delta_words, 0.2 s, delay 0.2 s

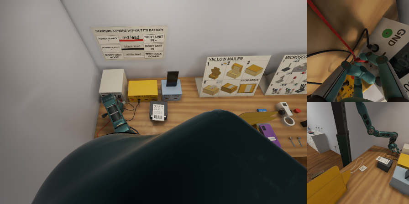R -238 822 418, -2 78 63, -3 -63 78, 20, tips 0 29 104, 12 7 151, -11 7 150. Base. Head -42 62. Camera 861, 0 88 47, 100 0 0

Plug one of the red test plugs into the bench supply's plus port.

R up 1 away 10 tipaway 0 close 15t500500500i487492492m512492492 B500500500 E501500
